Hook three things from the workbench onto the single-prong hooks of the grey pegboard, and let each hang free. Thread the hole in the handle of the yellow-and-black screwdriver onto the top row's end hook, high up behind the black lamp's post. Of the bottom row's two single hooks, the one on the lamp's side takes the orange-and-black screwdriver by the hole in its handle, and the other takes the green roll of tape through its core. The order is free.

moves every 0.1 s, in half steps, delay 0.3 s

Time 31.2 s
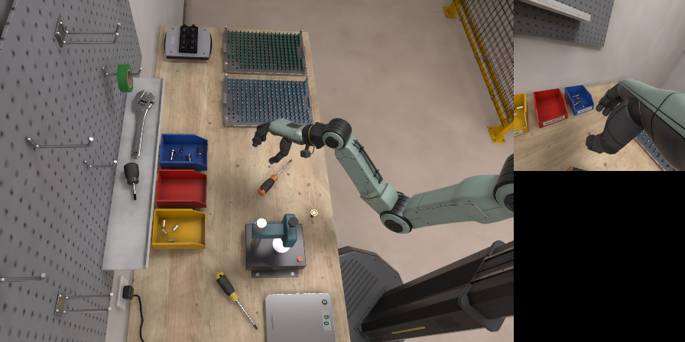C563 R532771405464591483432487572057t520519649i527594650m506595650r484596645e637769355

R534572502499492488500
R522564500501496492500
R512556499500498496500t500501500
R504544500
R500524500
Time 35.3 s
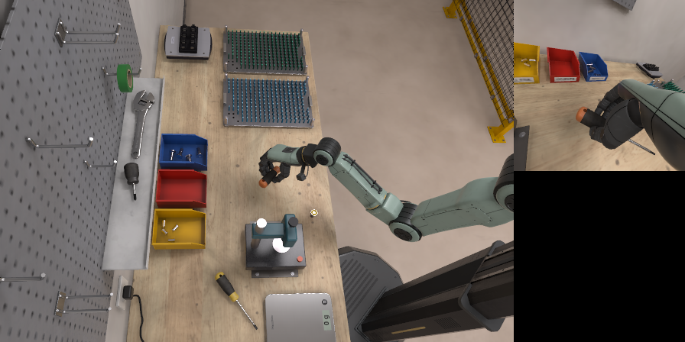C563 R539800399484597480423500563025t520536647i527581649m505580649r484578645e643771349

R458414478502504502500
R447414470502506504500
R441414466502510504500
R441416464502510504500
R442416460501510506500
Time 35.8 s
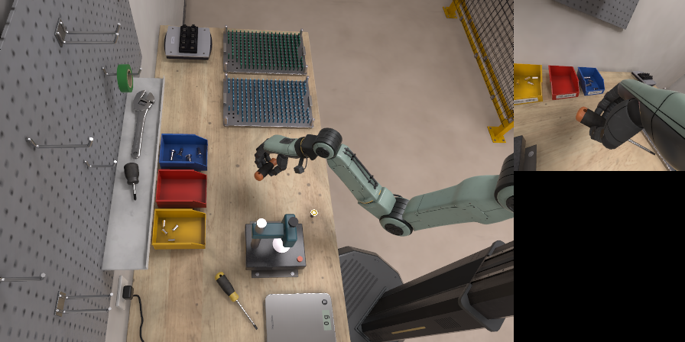C563 R530777394481597482425497566025t520536647i527581649m505580649r484578645e632767353

R444416458501512508500
R446416456499514510500
R448416454499514510500
R449418452499514510500
R451418453497516510500
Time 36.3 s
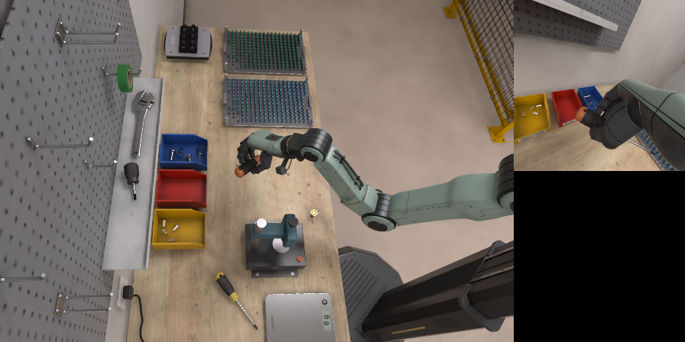C563 R515756385474595485432493573025t520536647i527581649m505580649r484578645e617762353

R453416451497518512500
R455414451497518514500
R457416449495518514500
R457414449495518514500
R459416447495518514500
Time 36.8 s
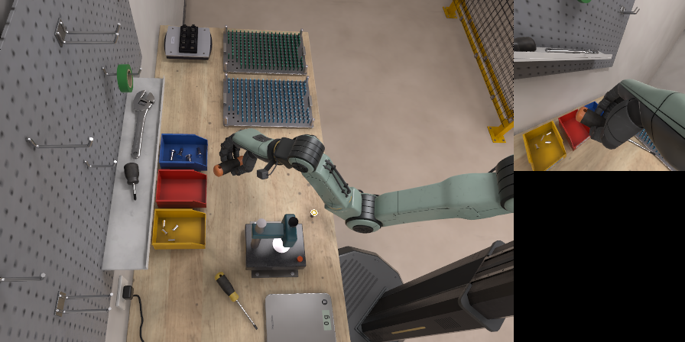C563 R501733371462592488446488583025t520536647i527581649m505580649r484578645e600752348

R461414448495520514500
R463412448497520514500
R465412448496520516500
R469412447496522516500
R471410447496522516500
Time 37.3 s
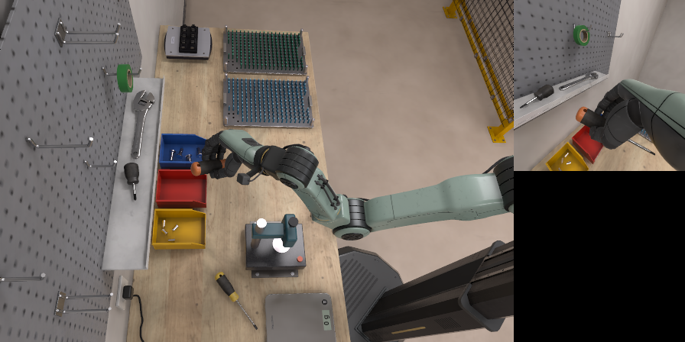C563 R489709357449585492464487592025t520536647i527581649m505580649r484578645e584738337

R473408449496522516500
R475406451498522516500
R475406451500520516500
R473410455500518516500
R460424464501516510500
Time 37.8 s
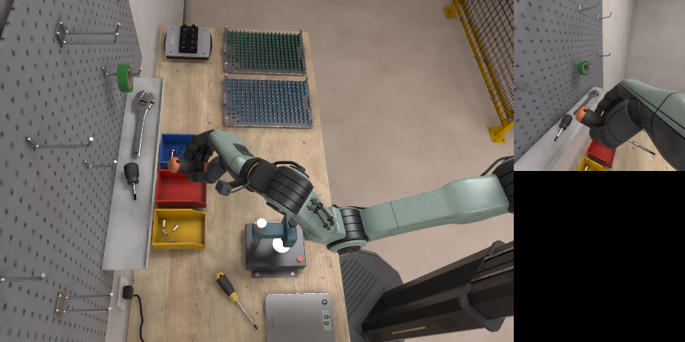C563 R480684344436577501486487598025t520536647i527581649m505580649r484578645e573720323

R444442476502510502500
R441464488502504498500
R450482497500502496500t503533487m501491497r500498500
R470492501
hold
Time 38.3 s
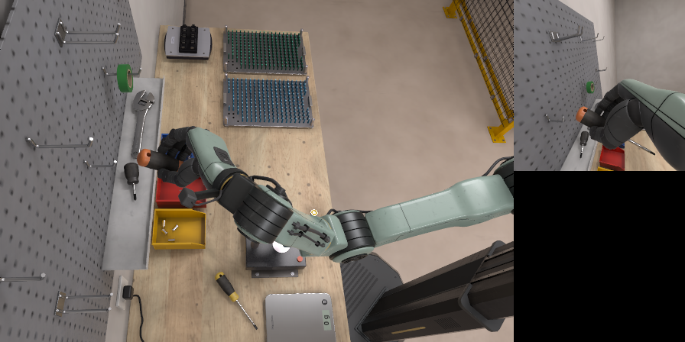C563 R469663334431571512502485599025t520536647i527581649m505580649r484578645e566697312

hold
hold
hold
hold
R500500502
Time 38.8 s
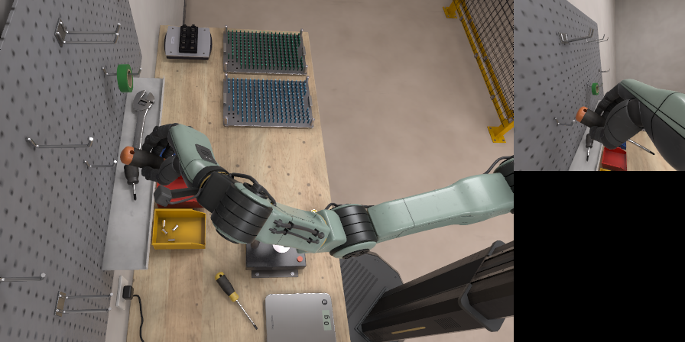C563 R463662334432572512502485599025t520536647i527581649m505580649r484578645e564688312

hold
hold
R490502501
R478506500498498498500
R478508500
R484510500498500498500
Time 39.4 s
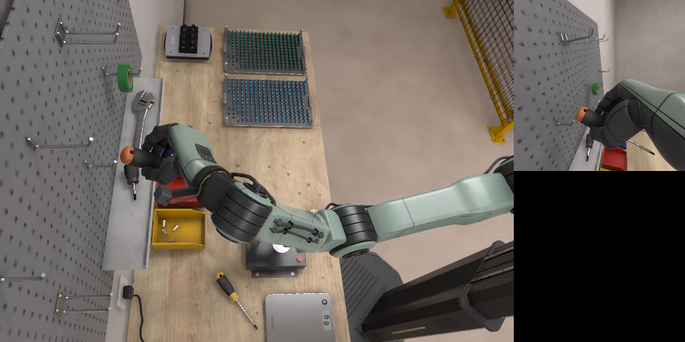C563 R463662334432572512502485599025t520536647i527581649m505580649r484578645e564688312

R490508499
R494506499
R496508500
R496510500
R494510499
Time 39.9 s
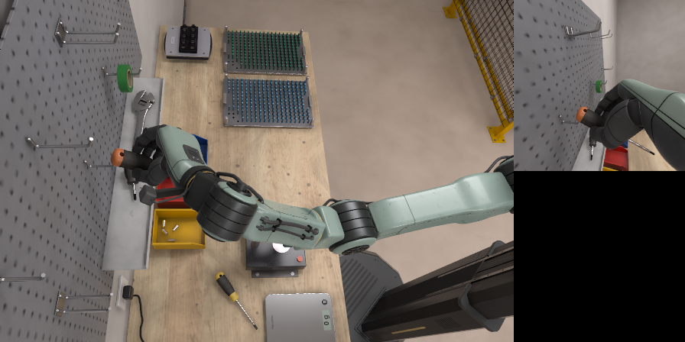C563 R458665334433574511501487599025t520536647i527581649m505580649r484578645e564685313

R494510499
R494508499
R496508502
hold
R500500500
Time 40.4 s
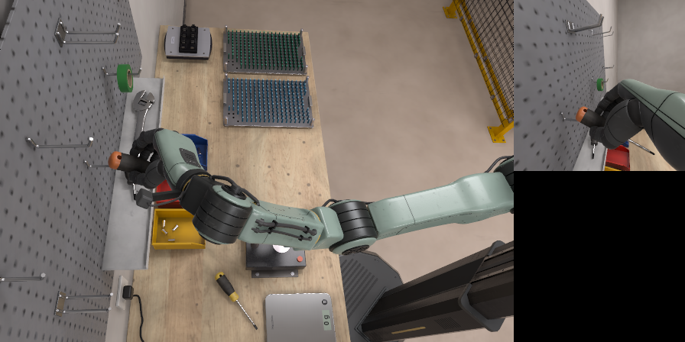C563 R457667333433573511501487599025t520536647i527581649m505580649r484578645e564685313

hold
hold
hold
hold
R502498500
hold
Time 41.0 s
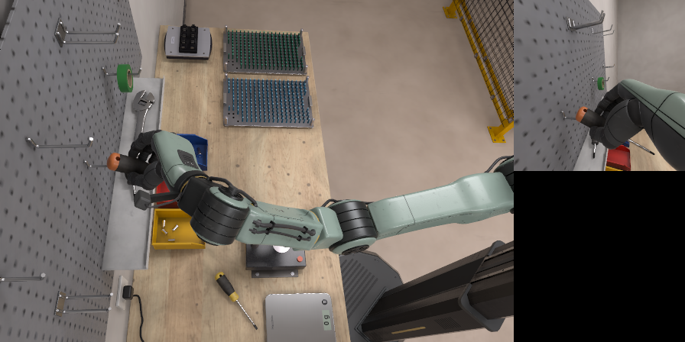C563 R456668333433573511501487599025t520536647i527581649m505580649r484578645e564685313

hold
R500504500
R496510500500500502500
R496512500500498504500
R496510502499498506500
R498510502499500510500
R500508500499500512500t502525491i500484496m500493497
R500504498499500508500t501509498i500494499m500497499r500499500
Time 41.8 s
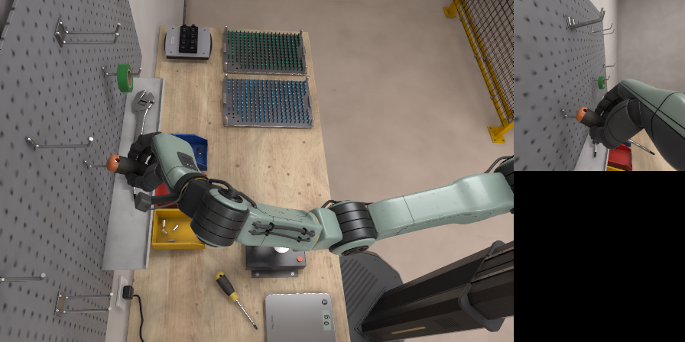C563 R455670333432572510501487599025t520536647i527581649m505580649r484578645e564687313

Rt500499500i499500500m500501500r500501500
R500500500i500501500
Rm500501500r500502500
Rt500500499i500501500m500501500r500502500
Rt500498500i500503500m500503500r500503500
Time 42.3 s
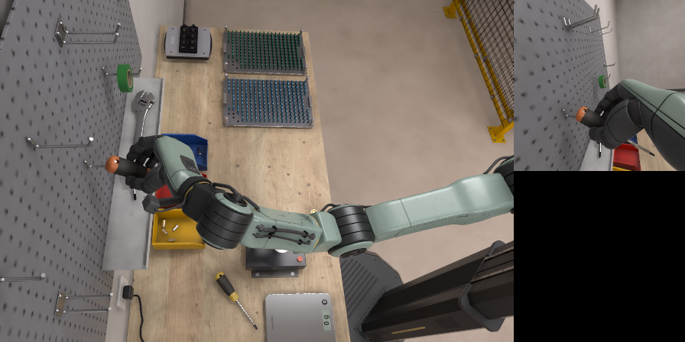C563 R454671333427567509501488599029t521534648i527582650m505581649r484579646e565693313

Rt499492500i500507500m500507500r500508500
Rt499491501m500506500
Ri500503500m500503501
Ri500499500
Ri500498500m500499500
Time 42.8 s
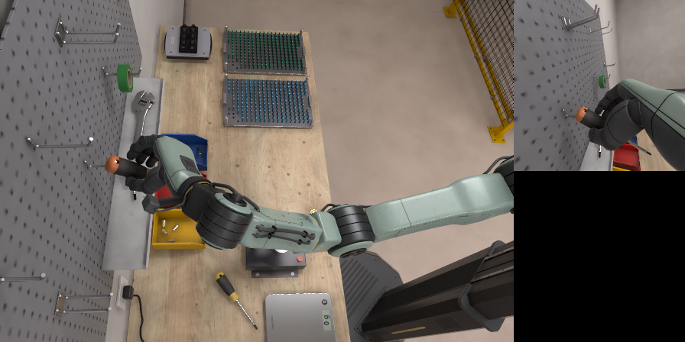C563 R454671333427568509501488599036t520531648i527587650m505585649r484584646e565692314

Ri500498500
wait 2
R522486500t500498500i500502500m500503500r500503500
R544474501
R562472499500500504500t500497500i500504500m500503500r500503500
R572476500501500508500m500502500r500502500
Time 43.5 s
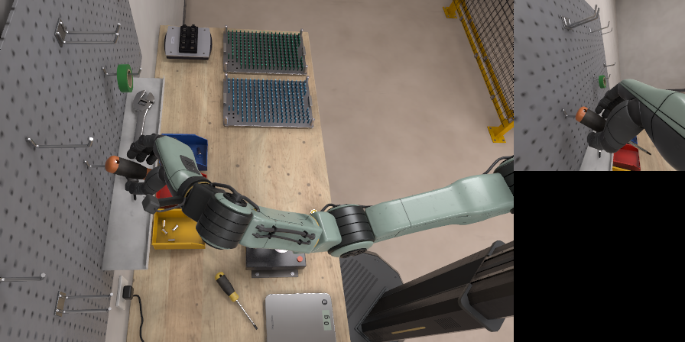C563 R454671333427568509501488599045t519524648i527588650m505588650r484588646e565692314

R572482504501502510500
R564488505499502508500
R554492504499500508500
R542494502499500506500
R524498501
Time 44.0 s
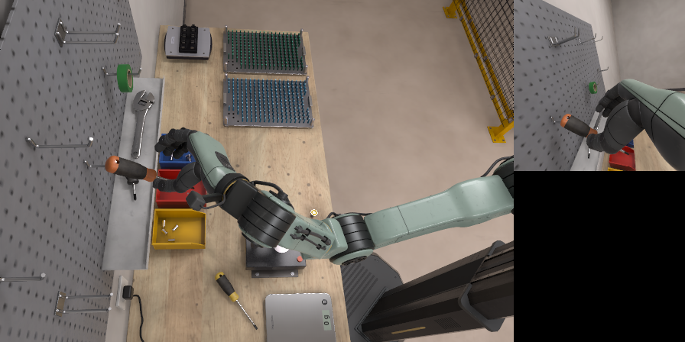C563 R472664333423563510502488599052t519521648i527592650m505592650r484592646e569705311

hold
hold
R500500502
hold
R502488502500500502500e500492500
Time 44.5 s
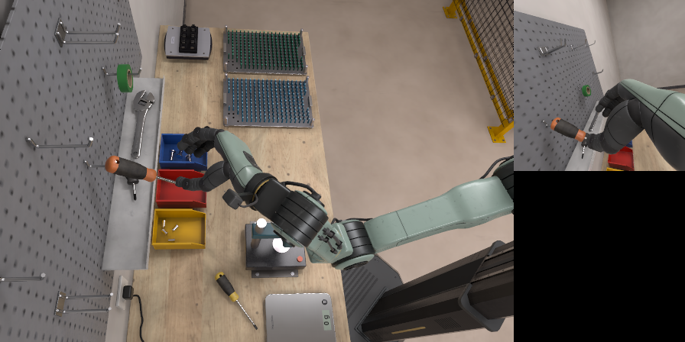C563 R480663334420560509502488599052t519521648i527592650m505592650r484592646e571709311

R502472500e500476500
R500462500e500462500
R500460500e500460500
R500468500e502468500
R500484500
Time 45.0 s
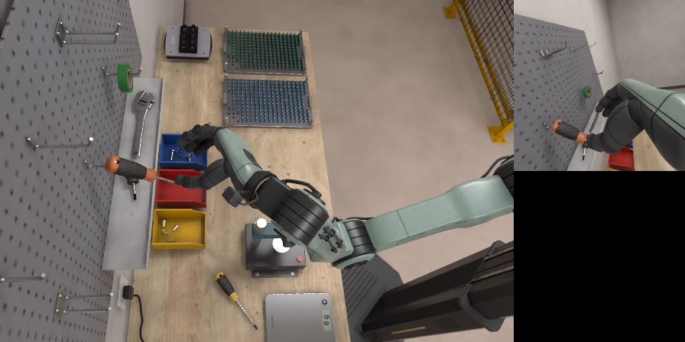C563 R480659334420559509503488599052t519521648i527592650m505592650r484592646e570704311

hold
hold
hold
hold
R507506487500494496500
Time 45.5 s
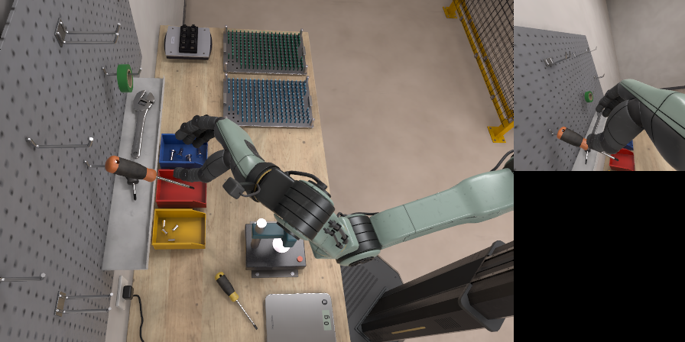C563 R479654334420559509503488599052t519521648i527592650m505592650r484592646e571700311

R513514473499488492500
R518518462497482492500
R521522454497478490500
R522526446499474486500
R524532442502470484500t500499500
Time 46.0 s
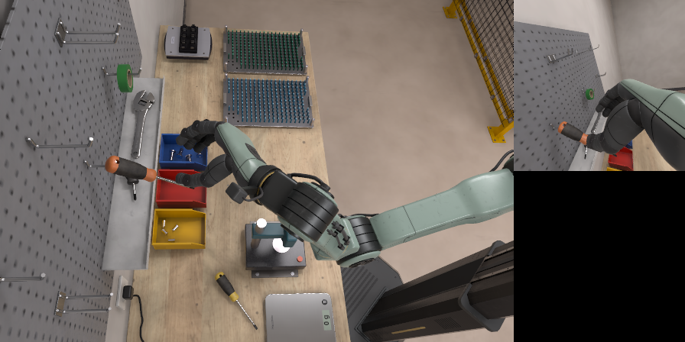C563 R481656330422562504496489599052t519521648i527592650m505592650r484592646e572701310

R526534442504468484500
R528532445505466486500
R528534447507466487500
R525534450509468487500
R523536454511468487500
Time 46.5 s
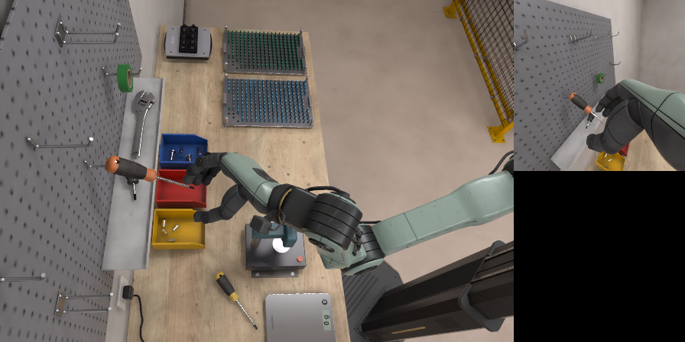C563 R487663315431571487472490595052t519521648i527592650m505592650r484592646e575706307

R523536456513466487500
R520538460513466489500
R518538464515468492500r500501500
R517540468517468492500
R515540469517468492500
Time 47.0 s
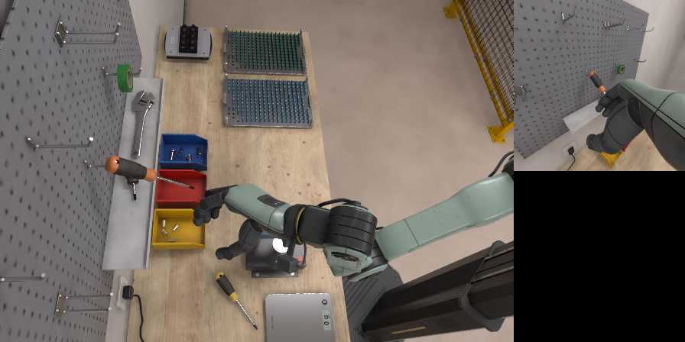C563 R495674301446581475442486580053t519520648i527592650m505592650r484592646e579713305

R513542471517470492500
R511544475519470494500
R510548479519470494500
R508548481519470494500
R504550484521470496500
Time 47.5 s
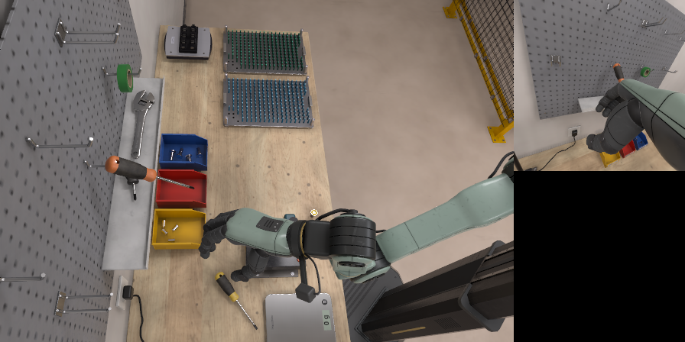C563 R500685292460588475420480556053t519520648i527592650m505592650r484593646e584720306

R501554486521470496500m500501500
R499556490520470498500
R497560492520472498500
R495564493522472498500
R492568495522470498500
